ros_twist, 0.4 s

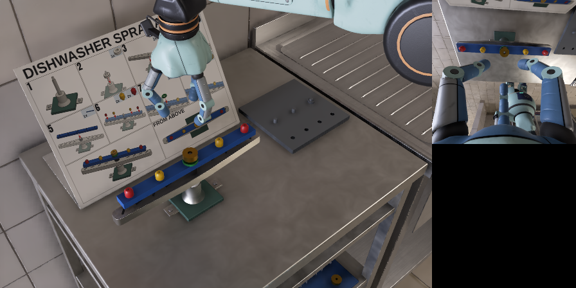R 487 324 245, 0 0 -100, -24 -97 0, 56, tips 0 -36 146, 31 18 147, -31 18 147. Camera -117 537 775, 66 -29 -70, -42 -91 -2

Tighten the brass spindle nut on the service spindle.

finished: true
